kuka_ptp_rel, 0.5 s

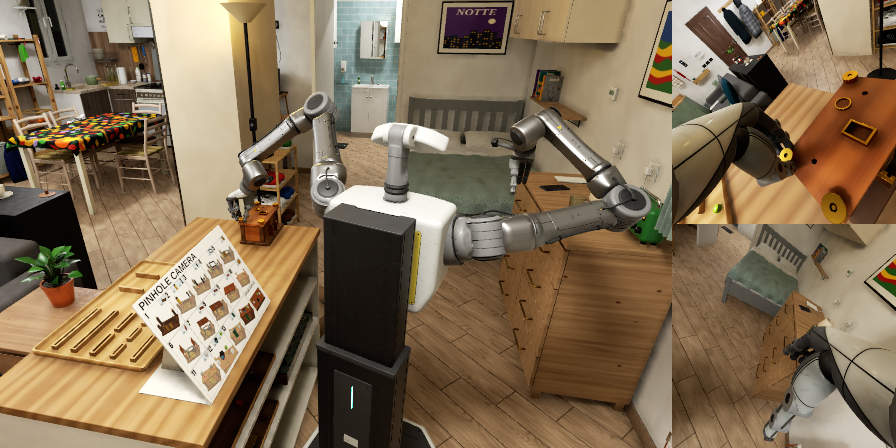R joints 75 71 -31 111 -102 101 -129, 546 -238 327, 0 0 -100, 100 0 0, 104, tips 9 -10 133, 25 112 135, 7 113 135, -11 113 131. L joints 121 51 117 114 -71 -31 -73, 220 710 119, -1 0 -100, -3 -100 0, 16, tips 16 -35 134, 26 -67 135, 7 -68 135, -11 -46 60. Torso joints 701. Base. Camera -930 -368 808, 79 44 -42, 49 -87 0

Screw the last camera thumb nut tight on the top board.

R: PTP_REL {A1 0.03, A2 0.01, A3 0.01, A4 -0.06, A5 0.02, A6 0.02, A7 -0.05}
L: PTP_REL {A1 -0.31, A2 12.22, A3 -3.86, A4 -9.70, A5 -9.85, A6 -31.02, A7 -38.72}
L: GRIP(1.3)
L: SET_thumb({thumb_x 0.1, thumb_y -1.5, thumb_z -0.4})
